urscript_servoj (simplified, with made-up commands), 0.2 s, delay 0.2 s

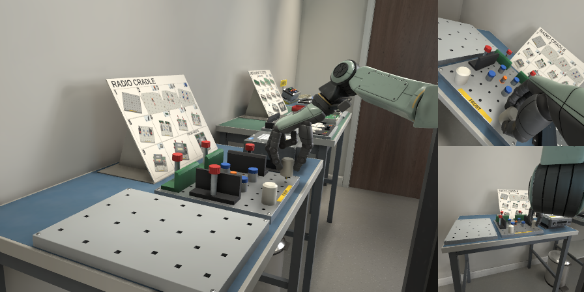R joints 95 -16 115 31 -77 -55, 167 -335 891, 1 -1 -100, 76 -65 1, 24, tips 19 35 148, 31 77 150, 7 78 149, -13 52 67. Torso joints 789. Base. Camera 737 384 1157, -44 -87 -24, -90 44 5
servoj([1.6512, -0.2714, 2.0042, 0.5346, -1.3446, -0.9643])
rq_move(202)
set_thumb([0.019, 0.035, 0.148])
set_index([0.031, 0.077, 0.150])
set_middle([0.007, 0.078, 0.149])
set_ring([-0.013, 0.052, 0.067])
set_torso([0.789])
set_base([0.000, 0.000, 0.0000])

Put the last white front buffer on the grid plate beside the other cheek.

servoj([1.6476, -0.2748, 1.9915, 0.5349, -1.3285, -0.9699])
rq_move(234)
set_thumb([0.022, 0.053, 0.143])
set_index([0.029, 0.068, 0.147])
set_middle([0.007, 0.070, 0.146])
set_ring([-0.013, 0.051, 0.068])
set_base([0.000, 0.000, -0.0003])
